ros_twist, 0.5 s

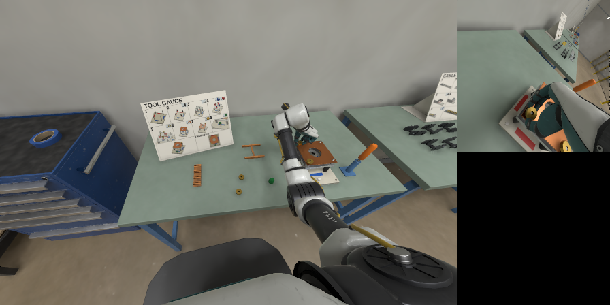R 529 -481 963, 1 1 -100, 12 -99 0, 19, tips 14 27 124, 24 62 125, 7 62 125, -10 42 56, -22 41 51. Base. Head -12 48. Camera 74 -21 1502, 65 -14 -75, -21 -98 0

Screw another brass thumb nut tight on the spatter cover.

twist: {linear: {x: -0.001, y: 0.002, z: -0.001}, angular: {x: 0.01, y: 0.01, z: -0.98}}
gripper: {position: 0.004}
thumb: {thumb_x: 0.000, thumb_y: 0.000, thumb_z: 0.000}
index: {index_x: 0.000, index_y: 0.000, index_z: 0.000}
middle: {middle_x: 0.000, middle_y: 0.000, middle_z: 0.000}
ring: {ring_x: 0.000, ring_y: 0.000, ring_z: 0.000}
little: {little_x: 0.000, little_y: 0.000, little_z: 0.000}
cmd_vel: {linear: {x: 0.000, y: 0.000}, angular: {z: 0.000}}
head: {pan: 0.00, tilt: 0.00}
